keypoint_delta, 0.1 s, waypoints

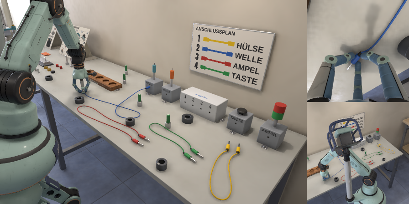R -432 560 1229, 0 100 1, -61 0 -80, 19, tips 0 -17 146, 14 8 146, -16 9 146. Base. Camera 574, 0 46 89, 100 0 0

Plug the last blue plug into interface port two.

R499506501497501495503501502t500504498i494497498m505497497 B500499500
